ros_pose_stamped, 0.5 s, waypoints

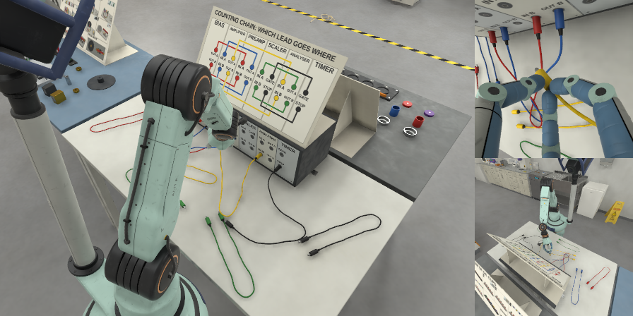R 464 258 123, 34 47 -82, -55 -61 -58, 9, tips 0 -20 147, 9 -1 142, -8 -1 142. Base. Camera -130 -355 925, 52 46 -72, 66 -75 0
pose: {position: {x: 0.4644, y: 0.2580, z: 0.1234}, orientation: {x: -0.893, y: 0.332, z: -0.079, w: 0.294}}
gripper: {position: 0.0086}
thumb: {thumb_x: 0.0000, thumb_y: -0.0204, thumb_z: 0.1470}
index: {index_x: 0.0086, index_y: -0.0012, index_z: 0.1421}
middle: {middle_x: -0.0077, middle_y: -0.0015, middle_z: 0.1416}
base: {forward: 0.0000, left: 0.0000, turn_left: 0.000}

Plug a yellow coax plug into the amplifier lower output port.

pose: {position: {x: 0.4970, y: 0.3350, z: 0.1012}, orientation: {x: -0.757, y: 0.568, z: -0.195, w: 0.258}}
gripper: {position: 0.0108}
thumb: {thumb_x: 0.0000, thumb_y: -0.0200, thumb_z: 0.1464}
index: {index_x: -0.0091, index_y: -0.0041, index_z: 0.1312}
middle: {middle_x: 0.0088, middle_y: -0.0051, middle_z: 0.1304}
